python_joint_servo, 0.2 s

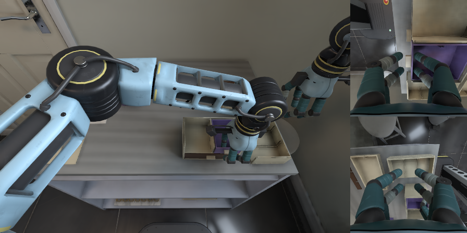R joints 82 73 -71 109 -88 102 38, 435 -338 167, 0 1 -100, -100 4 1, 24, tips 19 -20 131, 19 20 131, -19 20 131, -19 -20 131. L joints 96 -16 -100 78 -82 80 92, 343 -168 82, 0 0 -100, 100 -2 0, 21, tips 18 19 131, 19 -19 131, -19 -18 131, -19 19 131. Torso joints 634. Base. Head 0 53. Camera 128 -3 536, 60 0 -80, 0 -100 0
right.servo_j([1.435, 1.272, -1.240, 1.908, -1.536, 1.772, 0.672])
right.gripper.move(0.024)
right.move_thumb(0.019, -0.020, 0.131)
right.move_index(0.019, 0.020, 0.131)
right.move_middle(-0.019, 0.020, 0.131)
right.move_ring(-0.019, -0.020, 0.131)
left.servo_j([1.680, -0.279, -1.754, 1.359, -1.426, 1.389, 1.599])
left.gripper.move(0.021)
left.move_thumb(0.018, 0.019, 0.131)
left.move_index(0.019, -0.019, 0.131)
left.move_middle(-0.019, -0.018, 0.131)
left.move_ring(-0.019, 0.019, 0.131)
torso.move(0.634)
base.move(0.000, 0.000, 0.000)
head.move(-0.001, 0.920)

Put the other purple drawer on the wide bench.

right.move_thumb(0.019, -0.021, 0.131)
right.move_index(0.019, 0.021, 0.131)
right.move_middle(-0.019, 0.021, 0.131)
left.gripper.move(0.014)
left.move_thumb(0.018, 0.014, 0.131)
left.move_index(0.019, -0.014, 0.131)
left.move_middle(-0.019, -0.012, 0.131)
left.move_ring(-0.019, 0.015, 0.131)
